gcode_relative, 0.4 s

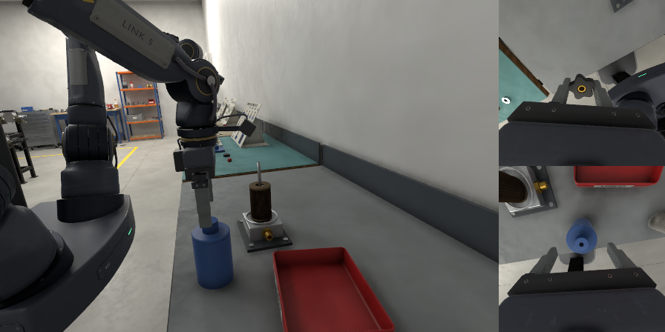R 392 -111 996, 0 0 -100, 0 -100 0, 97. L 357 280 1091, 0 0 -100, -50 -87 0, 44. Base. Camera 435 -580 1205, 9 96 -28, 99 -11 -6

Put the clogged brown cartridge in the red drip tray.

T1 G91 G1 X24.8 Y31.1 Z45.3 A0.0 B0.1 C0.0 S93.3
T2 G91 G1 X0.0 Y0.0 Z0.0 A0.0 B0.0 C0.0 S34.2
